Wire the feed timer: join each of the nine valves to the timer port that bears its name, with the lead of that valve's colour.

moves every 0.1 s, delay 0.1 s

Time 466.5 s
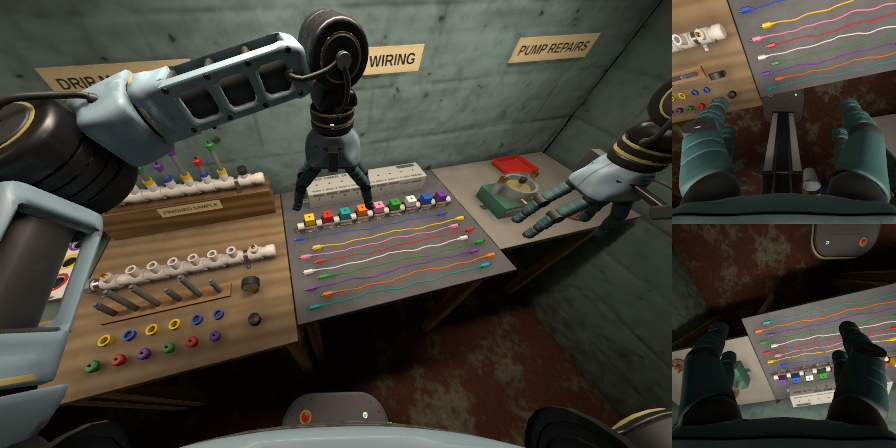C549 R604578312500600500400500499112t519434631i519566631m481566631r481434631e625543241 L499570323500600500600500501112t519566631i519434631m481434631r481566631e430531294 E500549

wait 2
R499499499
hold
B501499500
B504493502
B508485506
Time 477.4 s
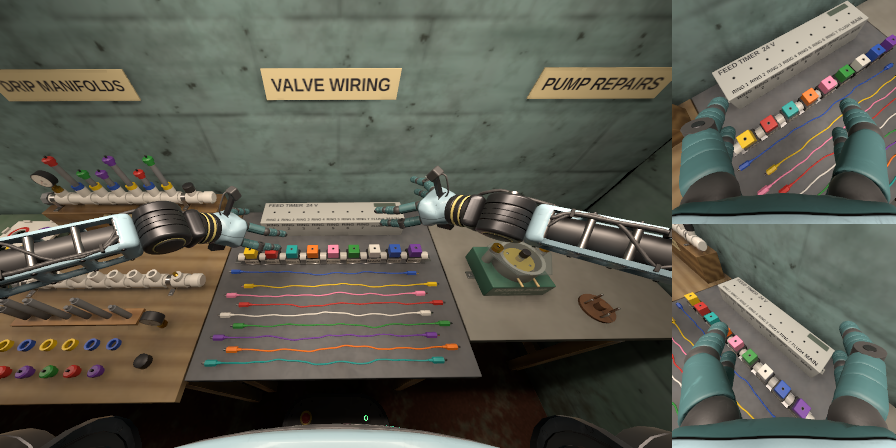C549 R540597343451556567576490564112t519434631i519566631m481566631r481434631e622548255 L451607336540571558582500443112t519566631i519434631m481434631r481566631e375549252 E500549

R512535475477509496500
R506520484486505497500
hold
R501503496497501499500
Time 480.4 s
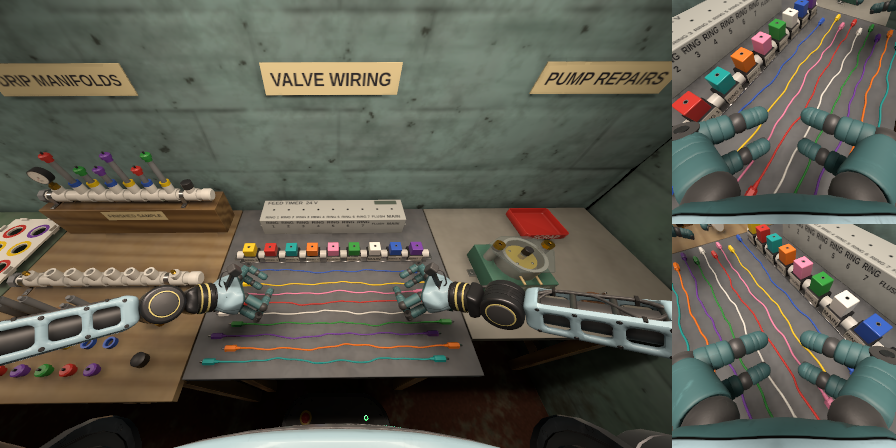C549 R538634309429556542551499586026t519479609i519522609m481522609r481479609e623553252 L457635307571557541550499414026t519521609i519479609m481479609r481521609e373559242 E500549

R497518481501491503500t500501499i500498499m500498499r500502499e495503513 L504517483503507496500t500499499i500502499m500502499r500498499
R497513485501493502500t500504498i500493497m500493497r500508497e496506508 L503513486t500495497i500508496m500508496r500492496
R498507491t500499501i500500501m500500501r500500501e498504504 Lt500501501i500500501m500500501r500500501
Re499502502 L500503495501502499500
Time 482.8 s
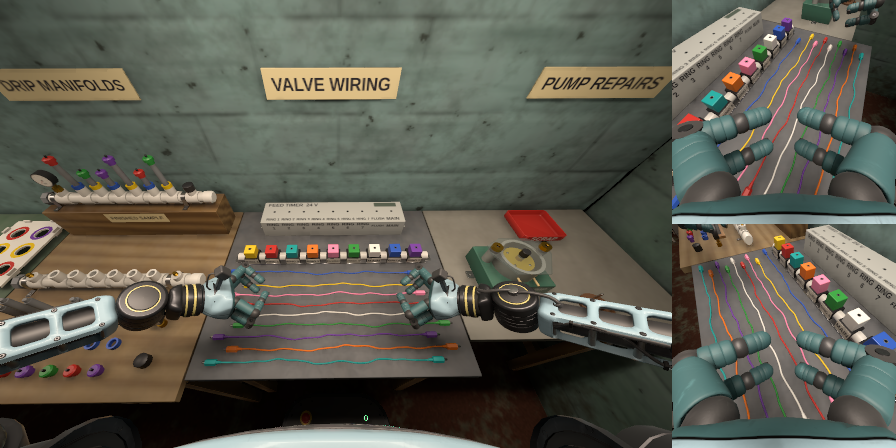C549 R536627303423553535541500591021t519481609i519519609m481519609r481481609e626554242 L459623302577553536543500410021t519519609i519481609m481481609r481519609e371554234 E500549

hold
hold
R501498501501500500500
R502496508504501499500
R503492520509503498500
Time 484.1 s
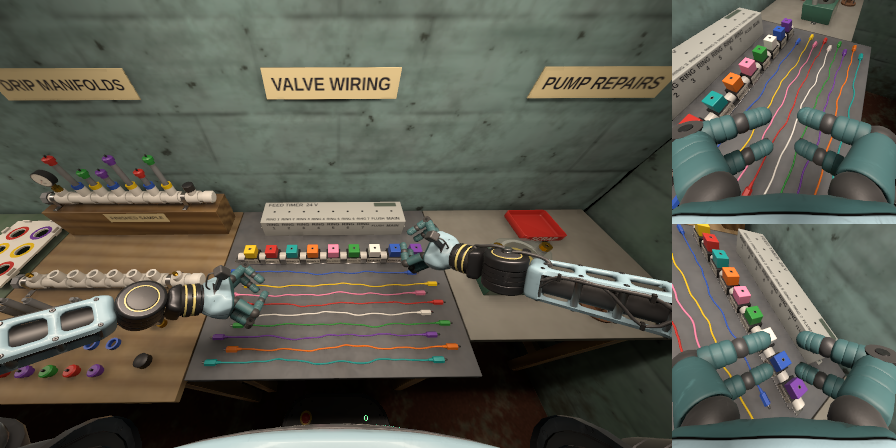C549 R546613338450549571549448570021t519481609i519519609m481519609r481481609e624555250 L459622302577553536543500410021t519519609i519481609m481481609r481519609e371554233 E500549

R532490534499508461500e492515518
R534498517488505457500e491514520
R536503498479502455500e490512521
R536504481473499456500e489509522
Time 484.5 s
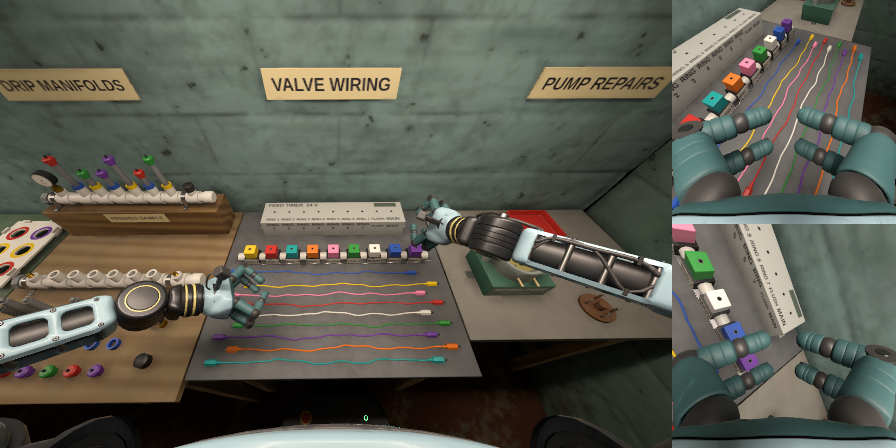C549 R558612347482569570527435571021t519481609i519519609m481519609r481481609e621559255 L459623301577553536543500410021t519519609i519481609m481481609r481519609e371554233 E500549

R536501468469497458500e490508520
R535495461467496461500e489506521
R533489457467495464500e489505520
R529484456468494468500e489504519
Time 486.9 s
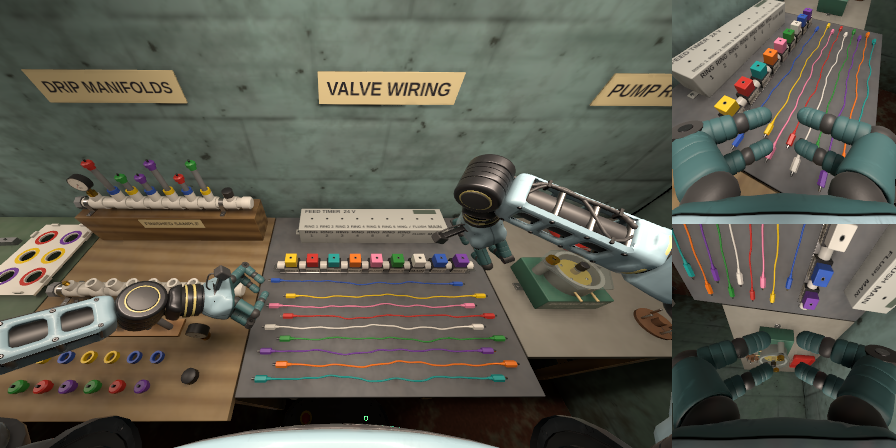C549 R581603318543590508481500598021t519481609i519519609m481519609r481481609e618562265 L460623301577553536543499410021t519519609i519481609m481481609r481519609e374554233 E500549

hold
hold
hold
hold
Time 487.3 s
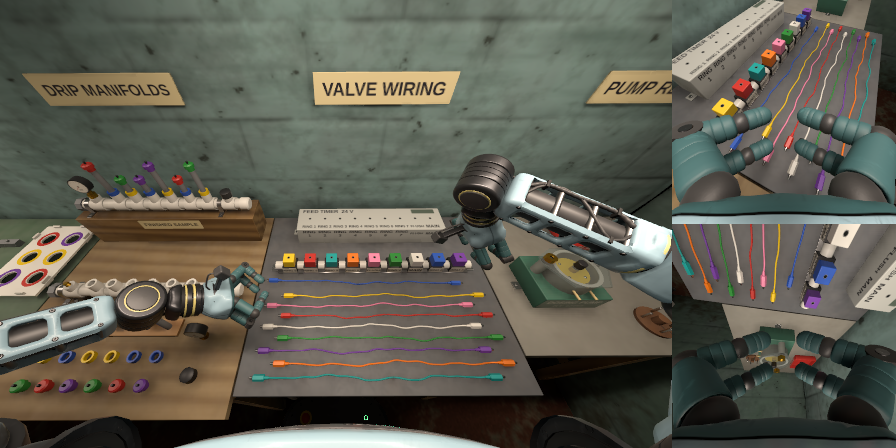C549 R579603319543590508481500598021t519481609i519519609m481519609r481481609e615562267 L458622301577553536543500410021t519519609i519481609m481481609r481519609e371554233 E500549

hold
hold
hold
hold
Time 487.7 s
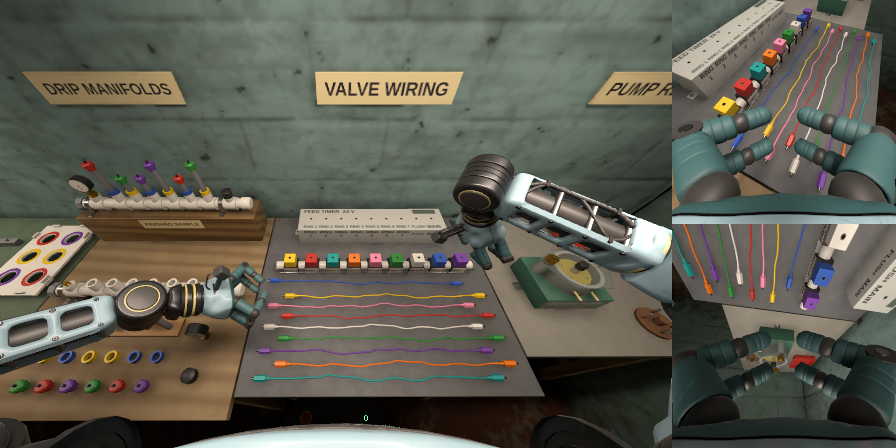C549 R579603318543590508481500598021t519481609i519519609m481519609r481481609e615562267 L459622301577553536543500410021t519519609i519481609m481481609r481519609e371554233 E500549

hold
hold
R500502499 L500502499
R500508499e500509500 L500508499e500509500
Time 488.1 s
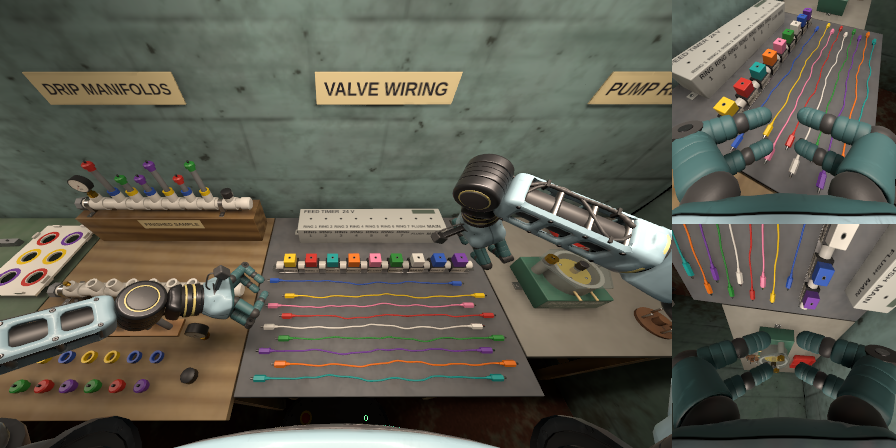C549 R579603318543590508481500598021t519481609i519519609m481519609r481481609e615562267 L459623301577553536543500410021t519519609i519481609m481481609r481519609e372554233 E500549

R500518499e500518500 L500518499e500518501
R500526499e500525500 L500526499e500526501
R500530499e500529500 L500530499e500529502
R500530499e500529500 L500530499e500529501
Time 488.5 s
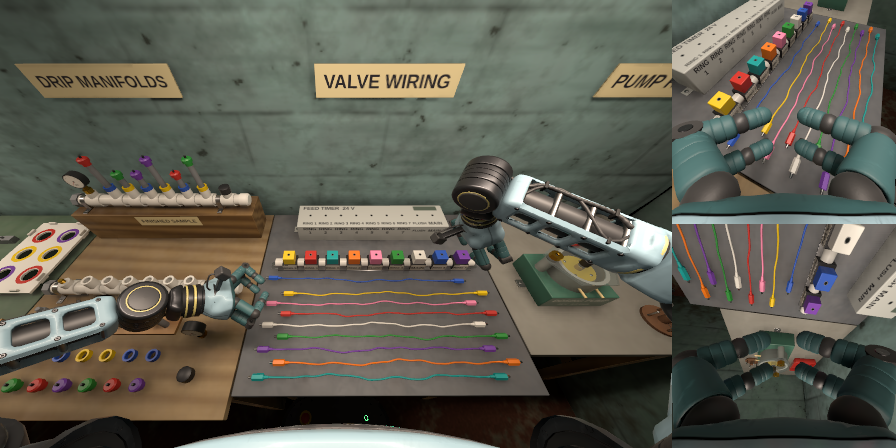C549 R579604319543590508481500598021t519481609i519519609m481519609r481481609e615562267 L459623301577553536543500410021t519519609i519481609m481481609r481519609e372555234 E500549

R500524499e500527500 L500525499e500527499
R500515499e500519501 Le500519498
hold
hold
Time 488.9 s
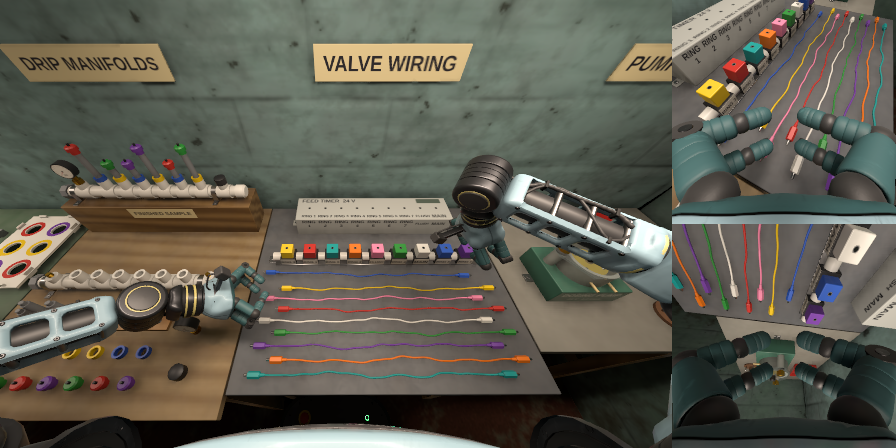C549 R579603318543590508481500598021t519481609i519519609m481519609r481481609e615562267 L459622301577553536543500410021t519519609i519481609m481481609r481519609e372554233 E500549

hold
hold
R507505498t500501499i500498499m500498499r500502499
R514510498t500506496i500492495m500492495r500508495e507494490
R526519497t500502499i500496498m500496498r500504498e512494481 L500500499
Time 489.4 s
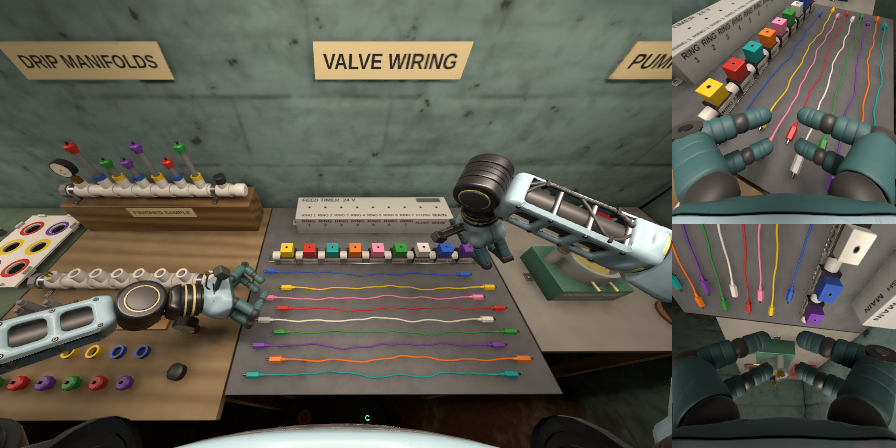C549 R580604318543590508481500598020t519482608i519518608m481518608r481482608e616561265 L459622301577553536543500410021t519519609i519481609m481481609r481519609e372554233 E500549

R535526496t500506496i500490494m500490494r500510494e515495474
R544534495t500500501i500499501m500499501r500501501e516496469
R549538495t500504499i500494498m500494498r500506498
R549542495t500498503i500506505m500506505r500495505
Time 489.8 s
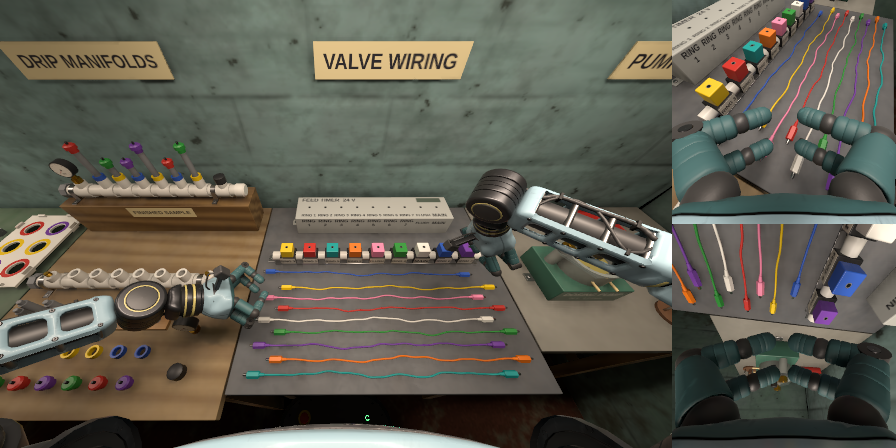C549 R591613318543590508481500598009t519486606i519511605m481511605r481489605e621560257 L459622301577553536543500410021t519519609i519481609m481481609r481519609e372554233 E500549

R546544495501501500500r500495504
R537545496
R527544496
R516538497
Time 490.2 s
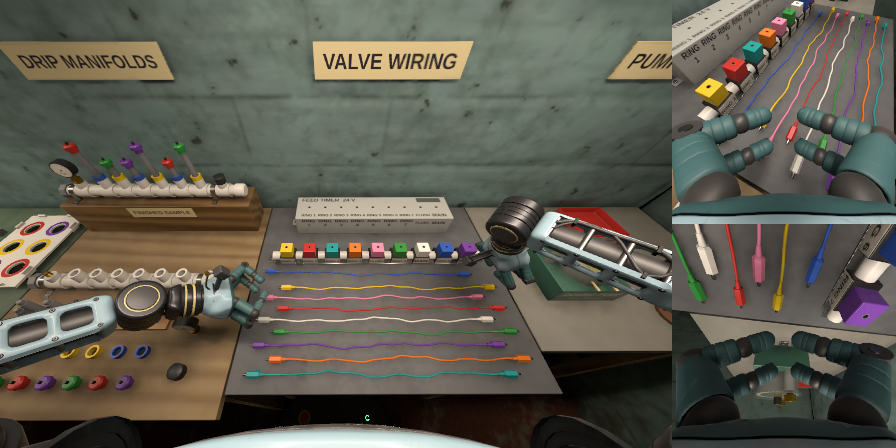C549 R605627317543590508482500598015t519484609i519516609m481516609r481485609e623560250 L459622302577553536543500410021t519519609i519481609m481481609r481519609e371554233 E500549

R508530498
R503518499
R501509499500500500500
hold
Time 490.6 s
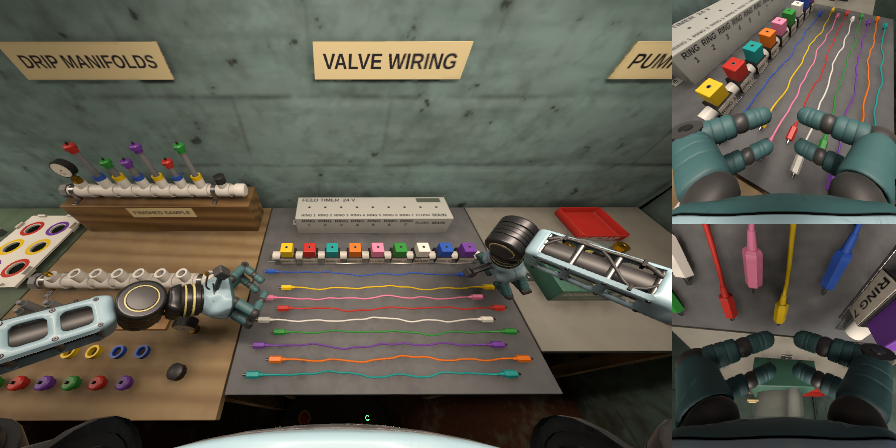C549 R608636316543590508482500598016t519484609i519516609m481516609r481484609e623562250 L459622301577553536543500410021t519519609i519481609m481481609r481519609e371554233 E500549

hold
hold
R497501499500500503500
R494504500499500505500
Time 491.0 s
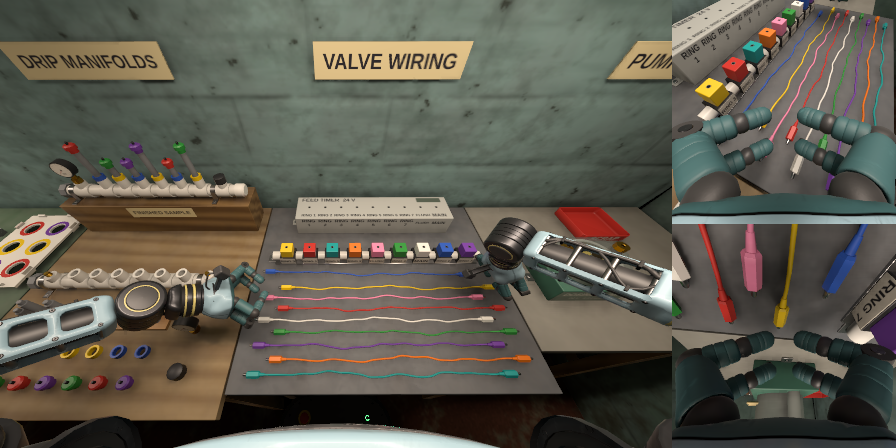C549 R608637316542590508482500598016t519484609i519516609m481516609r481484609e623562251 L459622301577553536543500410021t519519609i519481609m481481609r481519609e371554233 E500549

R493510500499500507500
R493516499499500506500
R495520499499500505500
R497522499
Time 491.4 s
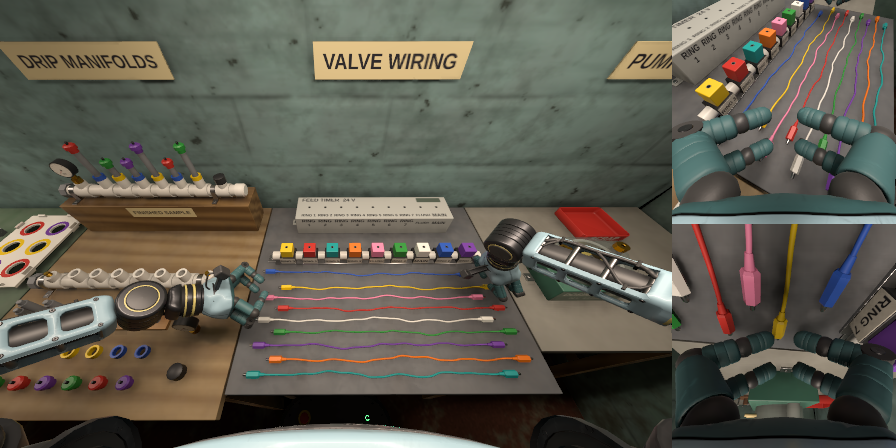C549 R606641316536593506482500598016t519484609i519516609m481516609r481484609e622563251 L459622301577553536543500410021t519519609i519481609m481481609r481519609e371554233 E500549

R499521499
R500518499
R500513499
R500509499
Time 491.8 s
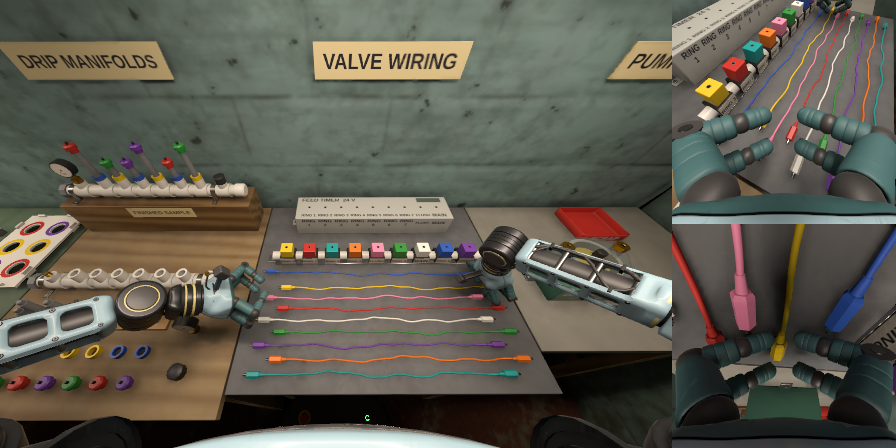C549 R606647317535593506483500598015t519484608i519516608m481516609r481484609e622565252 L459622302577553536543500410021t519519609i519481609m481481609r481519609e372554234 E500549

R500509499
hold
Rt500499502
Rt500498503i500501503
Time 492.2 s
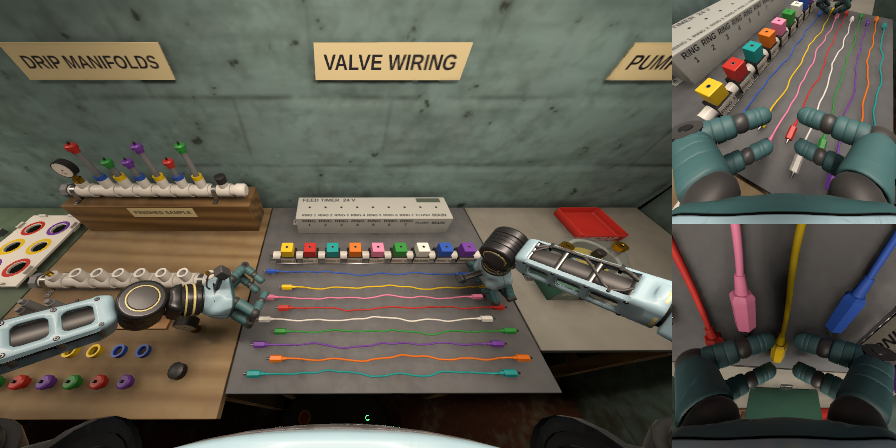C549 R606647317534594506482500598015t519485607i519516607m481516609r481484609e622565253 L459622302577553536543500410021t519519609i519481609m481481609r481519609e372554234 E500549

hold
Rt500498504i500501504
R500506499
R500504499
R500502499500500499500t500498504i500502504
R500499498500501499500i500502504
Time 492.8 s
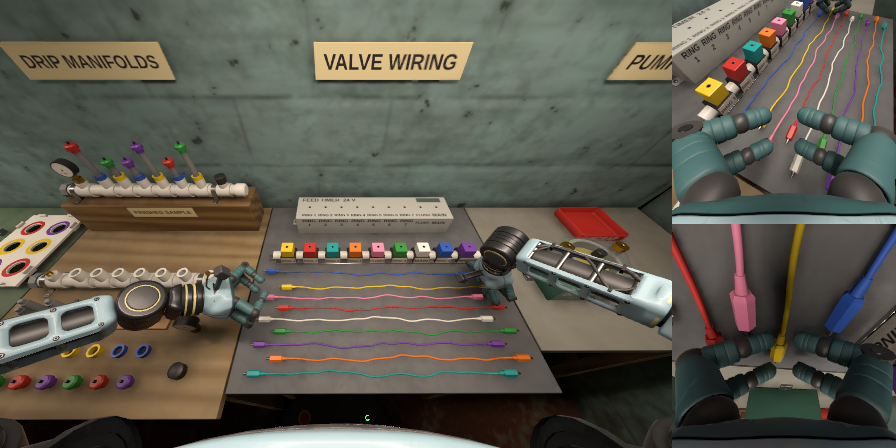C549 R606647317534594506482500598015t518485609i519515608m481516609r481484609e622565253 L459622302577553536543500410021t519519609i519481609m481481609r481519609e372554234 E500549

R500499497500504499500t500497504
R499500495501507498500i500503503
R499503495501508498500
R499506495t501498501
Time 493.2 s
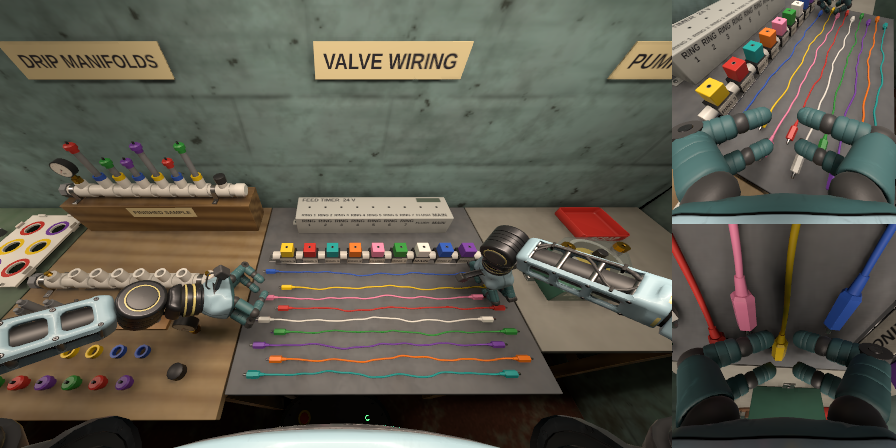C549 R606646316535594505488500599016t518484611i519516610m481516609r481484609e622565252 L459622302577553536543500410021t519519609i519481609m481481609r481519609e372554233 E500549

R499507497
hold
hold
Ri500502501
Rt499496502
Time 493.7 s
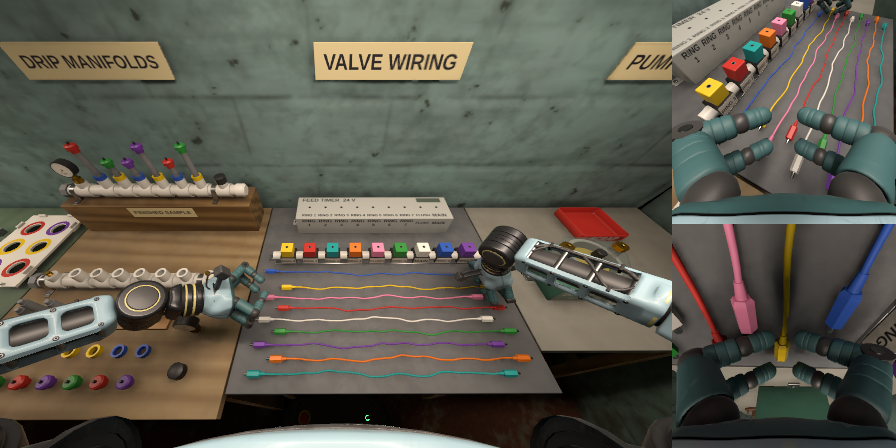C549 R606646316535594504491499600016t520485609i519517610m481516609r481484609e622565253 L459622302577553536543500410021t519519609i519481609m481481609r481519609e372554234 E500549

R500507498499500499500
hold
Ri500501502
Rt500503502i500496502m500495500r500505500
Rt500504501i500496501
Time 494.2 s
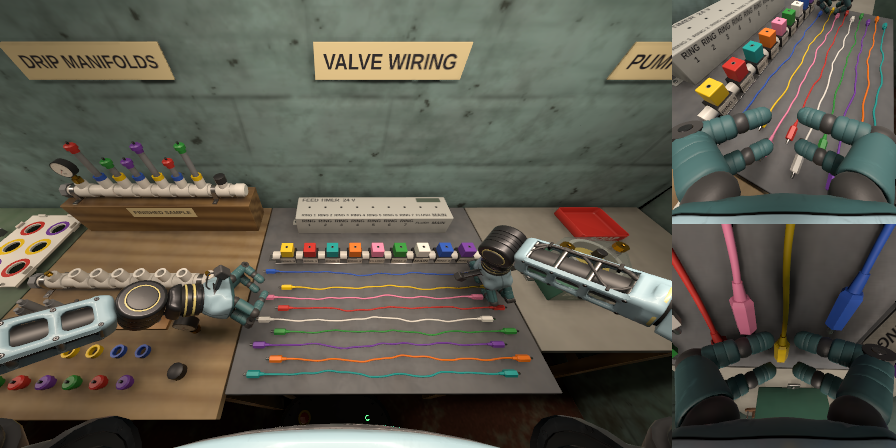C549 R606646316535594504491500600016t518484608i519516608m481516609r481484609e622566253 L459622302577553536543500410021t519519609i519481609m481481609r481519609e372554234 E500549

Rt500504501i500496501m500495500r500505500
Rt500504501i500496501m500495500r500505500
Rt500504501i500496501m500495500r500505500
R501505498t500504501m500495500r500505500
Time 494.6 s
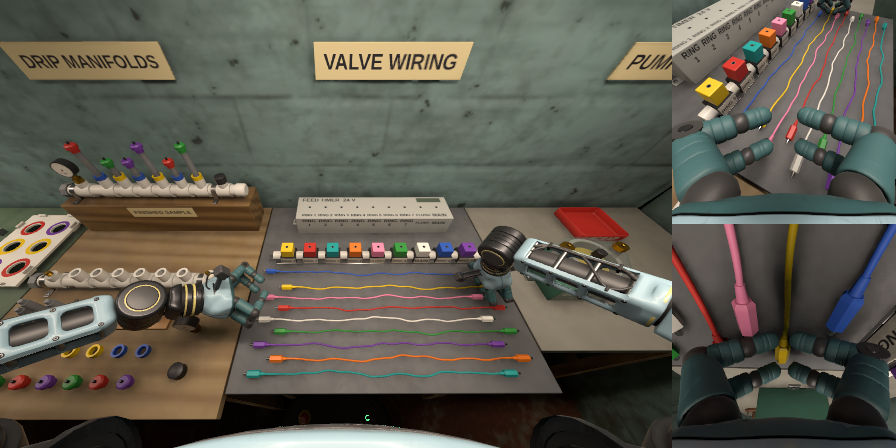C549 R605647316535594503491500600005t518490608i519511608m481510609r481490609e622566253 L459622302577553536543500410021t519519609i519481609m481481609r481519609e372554234 E500549

Rt500504502i500497502m500495500r500505500
Rt500503499i500495498m500494496r500506496
Rt501502499i500496499m500495496r500505497
Rm500494496
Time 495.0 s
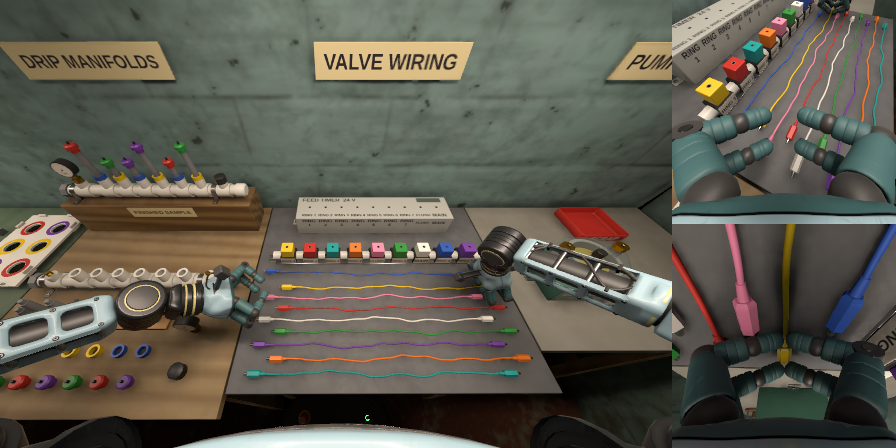C549 R605647316535593504491500600001t518493608i519509608m481508610r481493610e622566253 L459622302577553536543500410021t519519609i519481609m481481609r481519609e372554234 E500549

Ri500496499
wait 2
R501501499 L504499501500500499500t500508503i500491503m500491503r500509503
R501497499 L507498502501501498500
R501489499 L511496504501501497500
R500479499r500505497 L514495505502502496500
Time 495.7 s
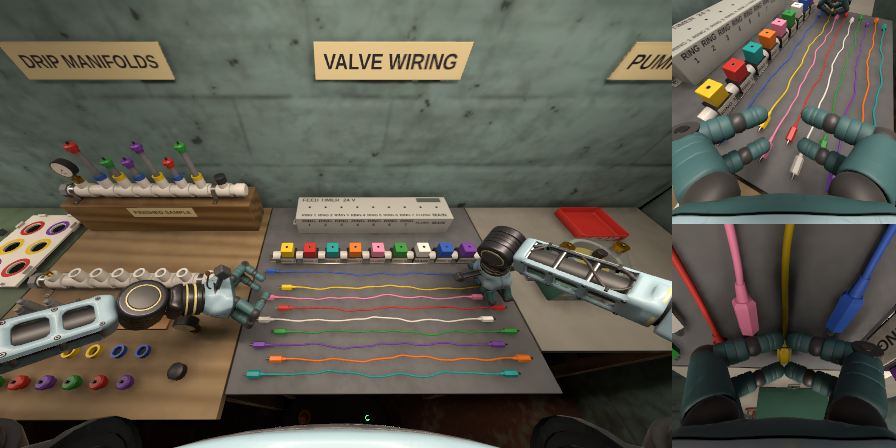C549 R605646315536593503491500600000t519492608i519509609m481507609r481493609e622565253 L460622302578552536543499410034t519526612i519475611m481475611r481525611e372555235 E500549

R498466499501500501500 L518493507502503494500t500501500
R496458499500500502500 L521492508503503493500
R490458500499500506500 L525491511503504491500
R483463501498500510500 L529490512503504490500
